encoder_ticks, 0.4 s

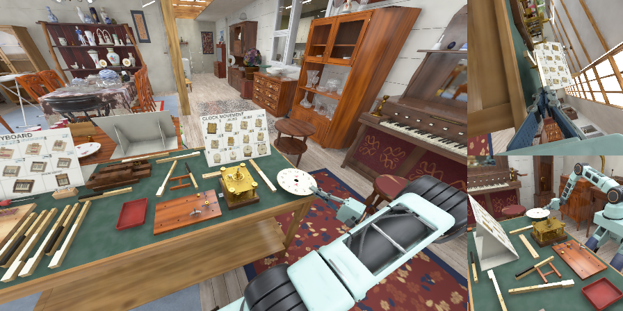R joints 89 66 3 88 73 96 -64, 326 -430 49, 94 34 2, -2 -1 100, 1. Torso joints 230. Base. Camera 2 102 603, 76 -30 -58, -37 -93 0
3060,2797,2088,3050,2882,3142,1319,1,230,0,0,2048

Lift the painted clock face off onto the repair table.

3061,2807,2090,3043,2884,3144,1317,0,230,0,0,2048
